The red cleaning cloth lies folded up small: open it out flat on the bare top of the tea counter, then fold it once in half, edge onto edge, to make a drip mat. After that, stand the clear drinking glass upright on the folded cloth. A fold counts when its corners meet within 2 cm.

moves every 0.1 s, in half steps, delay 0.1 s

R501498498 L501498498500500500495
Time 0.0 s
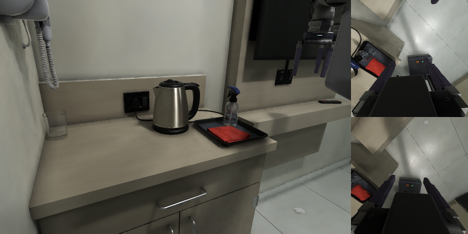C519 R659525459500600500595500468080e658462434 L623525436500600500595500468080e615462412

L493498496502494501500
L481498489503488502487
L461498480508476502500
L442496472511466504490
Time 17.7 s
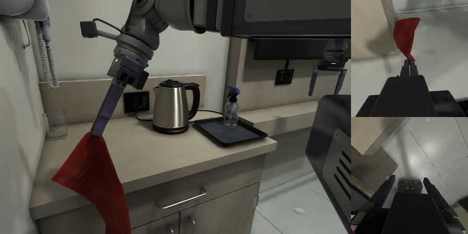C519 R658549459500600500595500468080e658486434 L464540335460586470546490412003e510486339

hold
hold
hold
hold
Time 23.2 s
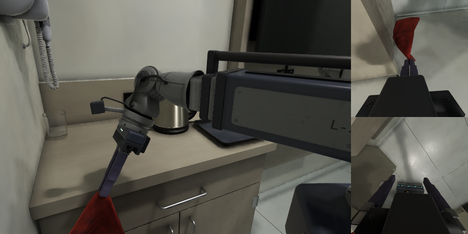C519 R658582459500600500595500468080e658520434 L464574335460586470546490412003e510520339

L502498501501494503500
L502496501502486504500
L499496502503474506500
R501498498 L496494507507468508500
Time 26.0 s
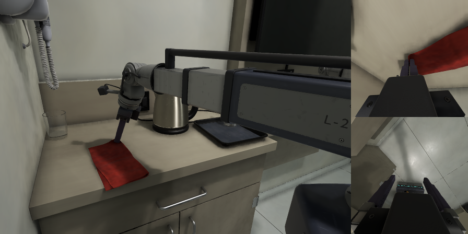C519 R658583459500600500595500468080e658520434 L453578406468592520498521402003e492520374

L498506561503522483500
L497504554503522483500
L498502545502518485500
L498500531502512488500
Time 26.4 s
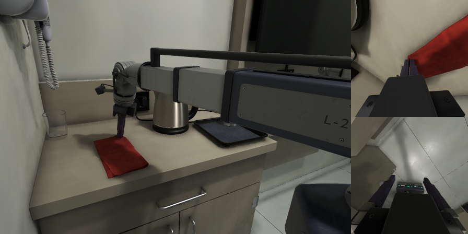C519 R658583459500600500595500468080e658520434 L452580418482595525486523404003e483520383

L500498516501506494500
L502496505
hold
hold
hold
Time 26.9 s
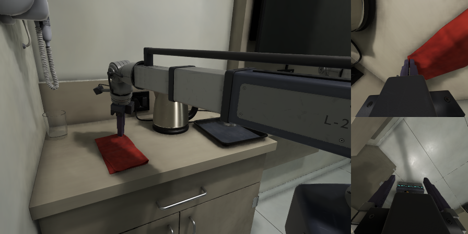C519 R658583459500600500595500468080e658520434 L452580421487596526483524404003e478520387

L503496499500500500523
hold
hold
hold
hold
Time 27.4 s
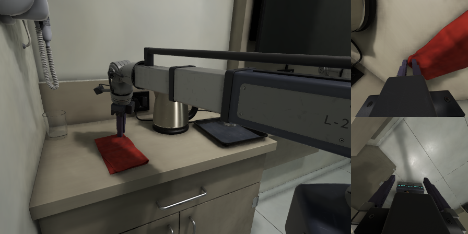C519 R658583459500600500595500468080e658520434 L452580421487595527483524404018e479520387

hold
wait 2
R500494500 L499494497
R500482500e500482500 L499482497e497482498
R500468500e500468500 L499468497e497468498
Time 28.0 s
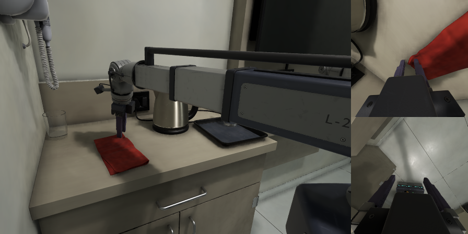C519 R658582459500600500595500468080e658520434 L452580421487596526483524404025e479520387

R503460499e500462500 L501458498e497462501
R503466499e500470500 L501466498e497470501
hold
R501496498
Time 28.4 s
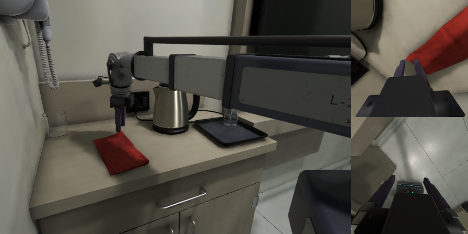C519 R658576459500600500595500468080e658514434 L452573421487596526483524404026e478514387

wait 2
L503496499
hold
L502498492500490496500
L504498481500478491500
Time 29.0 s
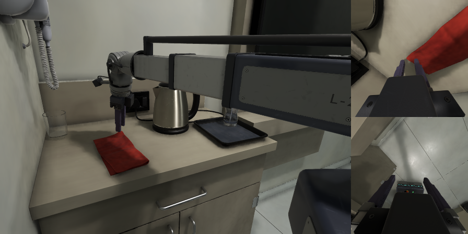C519 R658576459500600500595500468080e658513434 L452574421487596526483524404026e478513387

L504500468501460487500
L507500460500446484500
L508502454499436481500
L506502453499434481500
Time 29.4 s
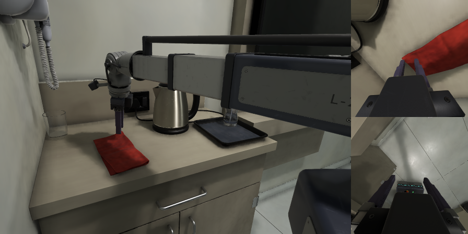C519 R658576459500600500595500468080e658513434 L452574417488596524502525403026e478513384

L506500453499434481500
L504500452499432481500
L506500453498432483500
R503498499 L506500453497434485500
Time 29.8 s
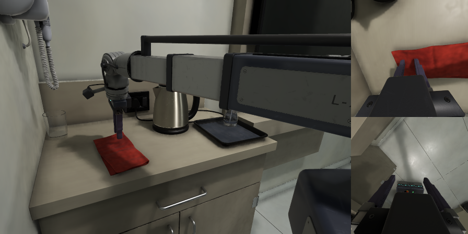C519 R658576459500600500595500468080e658513434 L453575407491598519551521417026e478513379

L506500453496434486500
L507500451496432486500
L506500453496432486500
L506500453496432486500
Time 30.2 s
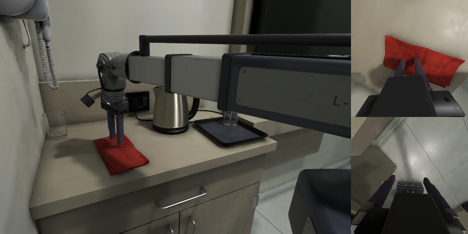C519 R658576459500600500595500468080e658513434 L454576398494599514584513447026e477513374

L506498453495432488500
L509498452494432490500
L508498454494432490500
L506498453493432492500
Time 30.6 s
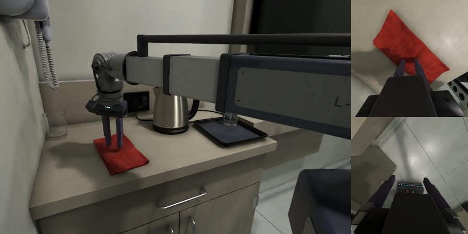C519 R658576459500600500595500468080e658513434 L455576390497600509599504489026e477513369

L504498452493432492500
L506498453492432493500
L507498460494442494500
L506498469495454497500
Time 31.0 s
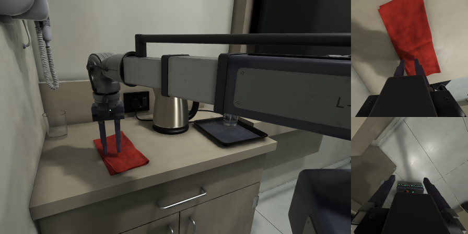C519 R658576459500600500595500468080e658513434 L456576382499600504596499528026e476513363

L504496481497474498500
hold
L501496498498498499500
hold
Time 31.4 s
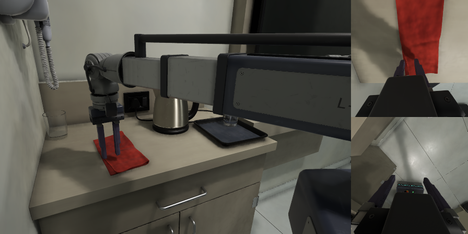C519 R658576459500600500595500468080e658513434 L456576376501600501585499553026e476513361

L503496499500500500500
R501500498 L503500499
R501510498e500512500 L503510499e501512498
R501524498e500526500 L500522500e498526499
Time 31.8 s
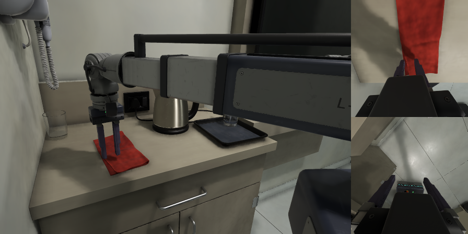C519 R658576459500600500595500468080e658514434 L456576376501600501585499553026e476514361

R503530499e500532500 L500528500e500532500
R503522499e500524500 L501520498e500524500
L503506499
hold
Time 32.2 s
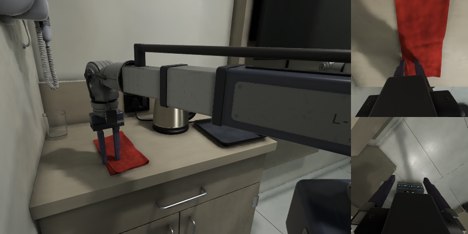C519 R658581459500600500595500468080e658518434 L456581377501600501585498553026e476518361

R500498500
hold
hold
L503498499500500500490
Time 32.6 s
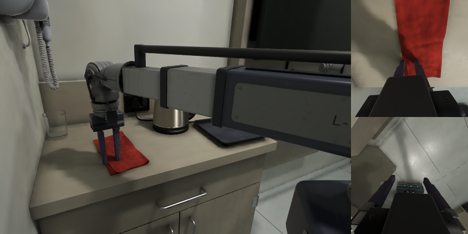C519 R658581459500600500595500468080e658518434 L456581377501600501585498553026e476518361

L503498499500500500490
L501498498500500500490
hold
L501498498500500500490
L501498498500500500492
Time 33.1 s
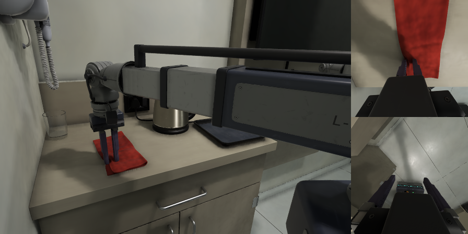C519 R658581459500600500595500468080e658518434 L456581376501600501585498553012e476518361

L501498498500500500494
L501498498499500502495
hold
hold
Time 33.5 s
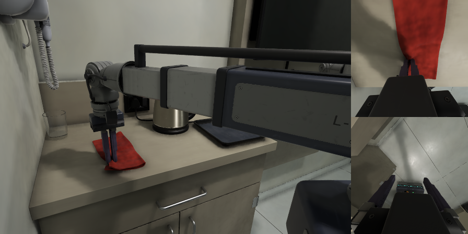C519 R658581459500600500595500468080e658518434 L456581376501600501585498553006e476518361

L500498500500500500520
hold
hold
L503498499
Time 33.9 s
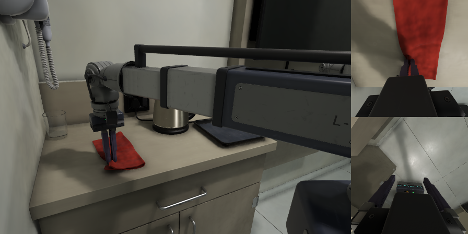C519 R658581459500600500595500468080e658518434 L456581376501600501585498553006e476518361

hold
hold
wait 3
R503496499 L503496499
R503494499 L503494499
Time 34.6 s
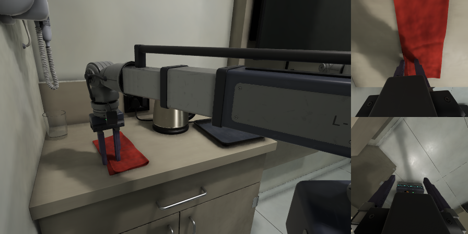C519 R658581459500600500595500468080e658518434 L456581376501600501585498553026e476518361

hold
hold
L500496500
hold
hold
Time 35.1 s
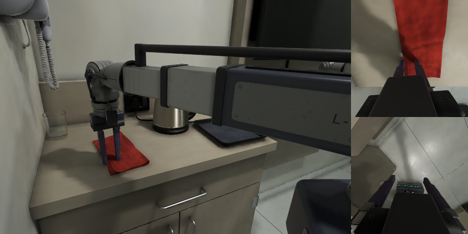C519 R658581459500600500595500468080e658518434 L456581376501600501585499553026e476518361

hold
L504498500
L506498501
L506498501
L506498501
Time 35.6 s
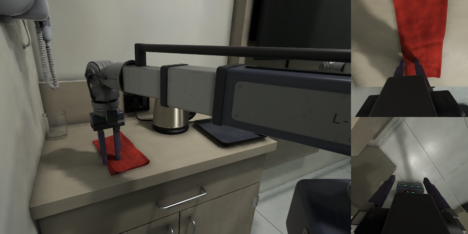C519 R658581459500600500595500468080e658518434 L456581377501600501585499553026e477518361

hold
hold
hold
L501498498498500499474
hold
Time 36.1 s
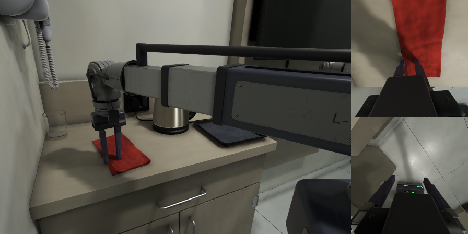C519 R658581459500600500595500468080e658518434 L457581377501600501585499553026e477518362

hold
hold
hold
hold
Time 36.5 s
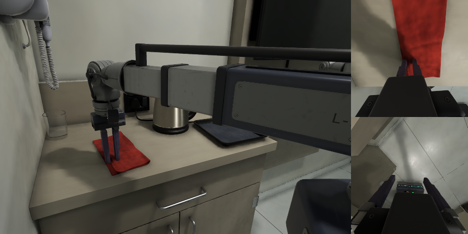C519 R658581459500600500595500468080e658518434 L457581377501600500585499553011e477518362

hold
hold
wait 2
L503498499499500506500
L504496500492500514500
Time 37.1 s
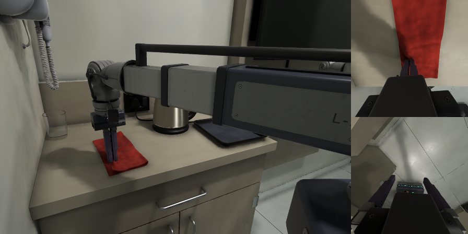C519 R658581459500600500595500468080e658518434 L457581377501600500585499553003e477518362

L510494503487500523500
L515490506483500530500
L520484509481500533500
L525478512480500535500
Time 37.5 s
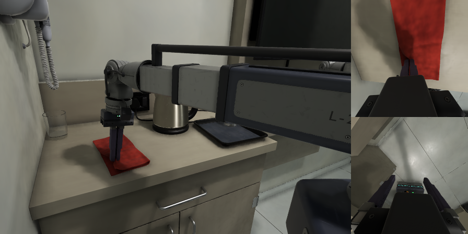C519 R658581459500600500595500468080e658518434 L459580378486599492584516552003e485518366

L530472517480500535500
L535468520480500535500
L542464524481500533500
L550464526483500530500
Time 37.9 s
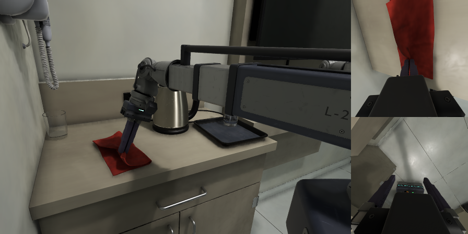C519 R658581459500600500595500468080e658518434 L464575381464591479577541549003e501518374

L562472533488500521500
L571482538493500512500
L575498542500500500500
L578510544506500490500
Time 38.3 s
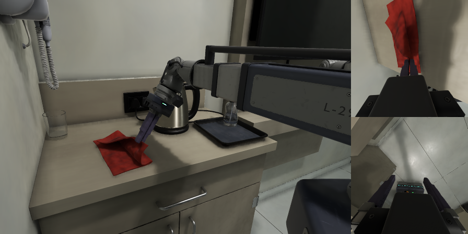C519 R658581459500600500595500468080e658518434 L476571388453584473571554545003e517518382

L577524543512500479500
L572530539516500472500
L560532532520500468500
L546528524520500468500
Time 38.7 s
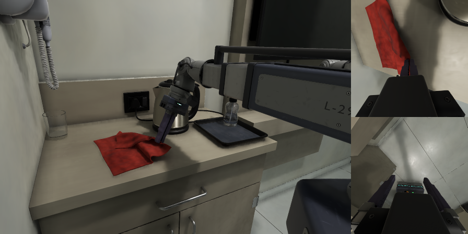C519 R658581459500600500595500468080e658518434 L490575396465591480577541549003e524518386

L530520517519500471500
L517512510512500479500
L509506505507500488500
L504500500
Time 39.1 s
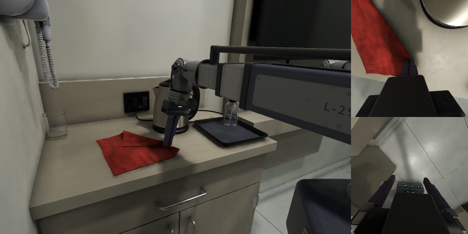C519 R658581459500600500595500468080e658518434 L495579399480597489582523552003e521518384

hold
hold
hold
L501498498500500500523
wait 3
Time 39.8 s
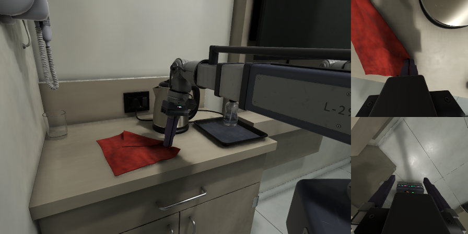C519 R658581459500600500595500468080e658518434 L496579399482598490583520552003e520518384

hold
hold
hold
hold
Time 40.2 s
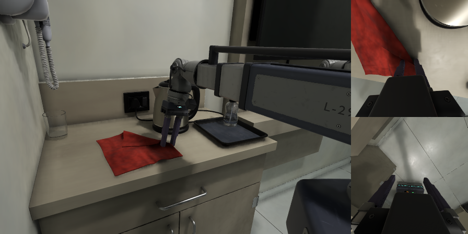C519 R658581459500600500595500468080e658518434 L496579399482598490583520552026e520518384

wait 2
R501494498 L503494499
R501482498e500484500 L503482499e500484500
R501470498e500472500 L501468498e500472500
R501464498e500466500 L501464498e500466500
R501474498e500476500 L501474498e500476500
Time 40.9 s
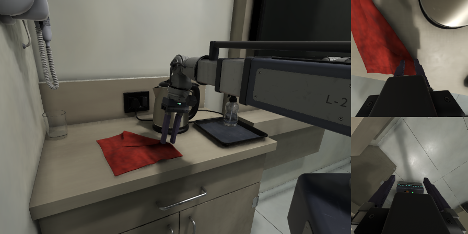C519 R658577459500600500595500468080e658515434 L496576399482598490583520552026e520515384

hold
hold
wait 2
L500496500500498500500
L491498500503488499500
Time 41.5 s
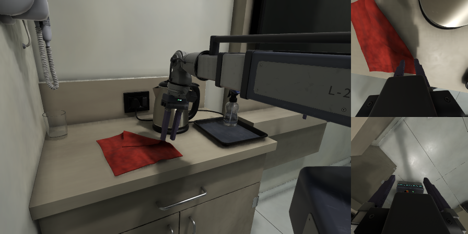C519 R658575459500600500595500468080e658512434 L496574399482598490583520552026e520512384

L479500500508478498500
L465500501511462497500
L455500502515450494500
L448500503513442494500
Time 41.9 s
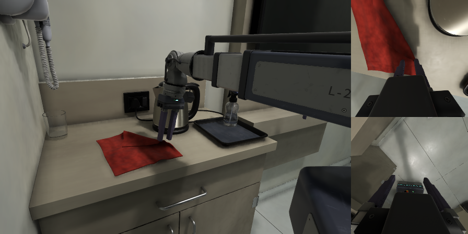C519 R658575459500600500595500468080e658512434 L492574399485598492575517564026e516512383

L448500503514442492500
L448500503513442494500
L448498503513442494500
L448498503512440491500
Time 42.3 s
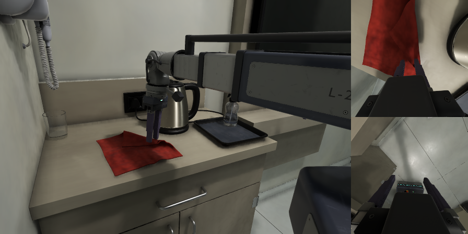C519 R658575459500600500595500468080e658512434 L482575400492600496546507588026e503512383

L450498504510444490500
L458498501508452491500
L469496501504464493500
L484496500502480497500
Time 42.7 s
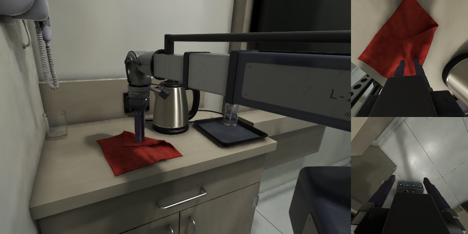C519 R658575459500600500595500468080e658512434 L472575401499600501511499599026e490512382

hold
hold
hold
R502502501 L503502499
R502514501e500516500 L503514499e502516501
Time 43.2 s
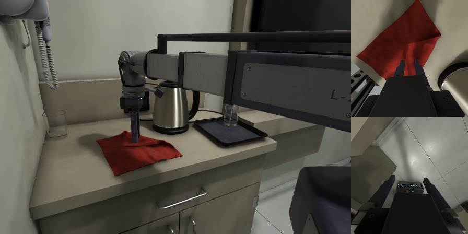C519 R658575459500600500595500468080e658512434 L470575401500600502502498600026e487512382

R503528499e500530500 L501526498e500530500
R501532498e501534498 L501532498e500534500
R501524498e501526498 L501522498e500526500
hold
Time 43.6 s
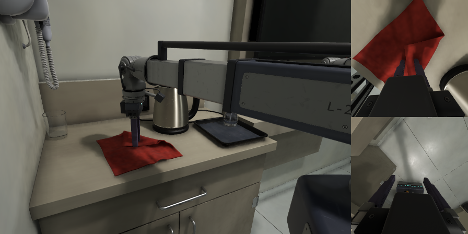C519 R658580459500600500595500468080e658517434 L470580401500600502502498600026e487517382

hold
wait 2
L503496499500500500490
L503496499500500500490
L503496499500500500490
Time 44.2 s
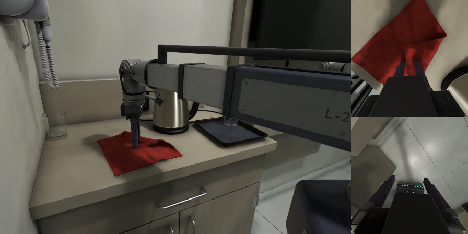C519 R658581459500600500595500468080e658518434 L470581401500600502502498600026e488518382

hold
L501496498500500500491
L501496498500500500492
L501496498500500500492
